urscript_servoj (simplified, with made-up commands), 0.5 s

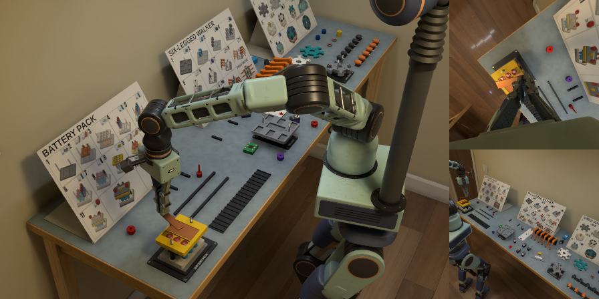R joints -72 49 -61 92 46 67 -57, 479 286 157, 0 0 -100, 84 -55 0, 2. Torso joints 405. Base. Camera 46 1272 1173, 21 -76 -61, -96 -27 1
servoj([-1.2520, 0.8573, -1.0597, 1.6072, 0.8006, 1.1646, -0.9883])
rq_move(251)
set_torso([0.405])
set_base([0.000, 0.000, 0.0000])

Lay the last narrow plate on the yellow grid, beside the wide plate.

servoj([-1.2305, 0.8561, -0.9643, 1.5982, 0.7714, 1.1070, -1.2215])
rq_move(255)
